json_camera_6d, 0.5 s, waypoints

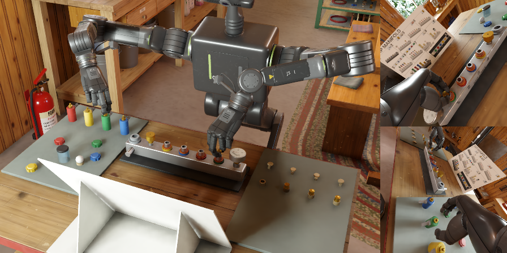R -292 -67 1537, 1 83 55, 46 49 -74, 43, tips 15 18 124, 24 75 125, 6 75 125, -10 40 66, -22 39 59. L 84 70 1346, 0 83 55, 70 -40 59, 6, tips 15 -35 124, 23 -55 125, 6 -56 125, -10 -43 56, -22 -42 51. Base. Camera 896, 0 -83 -56
{"right": {"position": [-0.292, -0.067, 1.537], "rotation": [0.889, -0.258, 0.378, 0.458, 0.490, -0.742], "gripper": 0.043, "thumb": [0.015, 0.018, 0.124], "index": [0.024, 0.075, 0.125], "middle": [0.006, 0.075, 0.125], "ring": [-0.010, 0.040, 0.066], "little": [-0.022, 0.039, 0.059]}, "left": {"position": [0.084, 0.070, 1.346], "rotation": [-0.710, -0.390, 0.586, 0.704, -0.395, 0.590], "gripper": 0.006, "thumb": [0.015, -0.035, 0.124], "index": [0.023, -0.055, 0.125], "middle": [0.006, -0.056, 0.125], "ring": [-0.010, -0.043, 0.056], "little": [-0.022, -0.042, 0.051]}, "base": [0.000, 0.000, 0.000]}

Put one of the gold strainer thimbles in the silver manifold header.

{"right": {"position": [-0.291, -0.068, 1.536], "rotation": [0.889, -0.258, 0.379, 0.458, 0.490, -0.742], "gripper": 0.043, "thumb": [0.015, 0.017, 0.124], "index": [0.024, 0.075, 0.125], "middle": [0.006, 0.075, 0.125], "ring": [-0.010, 0.040, 0.066], "little": [-0.021, 0.039, 0.059]}, "left": {"position": [0.083, 0.074, 1.348], "rotation": [-0.710, -0.387, 0.589, 0.704, -0.396, 0.589], "gripper": 0.000, "thumb": [0.016, -0.052, 0.118], "index": [0.022, -0.047, 0.122], "middle": [0.006, -0.047, 0.121], "ring": [-0.010, -0.043, 0.056], "little": [-0.021, -0.041, 0.051]}, "base": [0.000, 0.001, 0.000]}
